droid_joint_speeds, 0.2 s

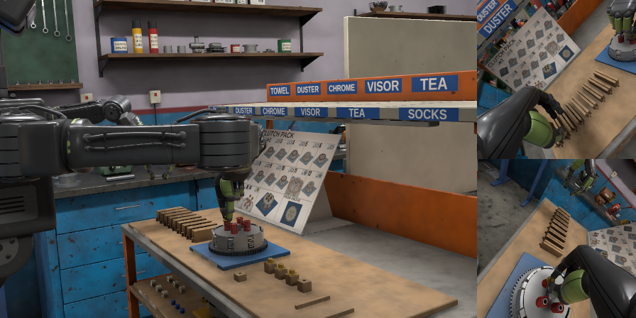R joints 89 31 -93 87 109 -54 -34, 502 -29 107, 0 0 -100, 12 99 0, 0, tips 15 35 124, 17 56 125, 7 43 70, -10 40 63, -21 39 57. L joints 94 76 -86 122 75 -65 35, 448 284 171, -2 -1 -100, -97 25 2, 21, tips 15 -29 125, 24 -65 126, 6 -64 125, -10 -41 66, -21 -39 59. Torso joints 431. Base. Camera -30 -1052 398, 48 87 -14, 87 -49 -5

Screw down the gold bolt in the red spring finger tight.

[0.12, 0.10, -0.19, 0.32, -0.44, 0.36, 0.95, 1.00, 0.001, 0.010, -0.005, -0.001, -0.015, -0.005, 0.000, 0.000, -0.005, 0.000, 0.005, -0.004, 0.000, 0.005, -0.004, 0.00, 0.00, 0.00, 0.00, 0.00, 0.00, 0.00, 0.78, 0.000, 0.000, 0.000, 0.000, 0.000, 0.000, 0.000, 0.000, 0.000, 0.000, 0.000, 0.000, 0.000, 0.000, 0.000, 0.000, 0.000, 0.000, 0.00]
